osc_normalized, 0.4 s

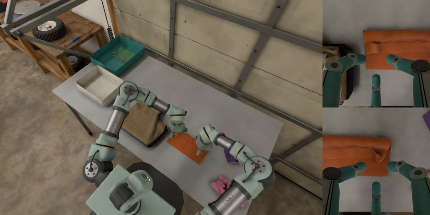R 502 -85 914, 9 0 -100, -50 -86 -5, 45, tips 0 -30 146, 26 16 146, -26 15 146. L 506 98 912, 10 0 -100, 49 -87 5, 44, tips 0 30 146, 26 -15 146, -26 -15 146. Base. Camera 30 -130 1959, 45 33 -83, 58 -81 0

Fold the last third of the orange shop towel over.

[0.061, 0.018, -0.063, -0.011, 0.160, -0.008, 0.53, 0.000, 0.027, 0.000, -0.022, -0.015, 0.000, 0.026, -0.012, 0.000, 0.056, 0.003, -0.052, 0.007, 0.161, 0.000, 0.55, 0.000, -0.027, 0.000, -0.032, 0.016, -0.003, 0.034, 0.020, -0.003, 0.000, 0.000, 0.000]
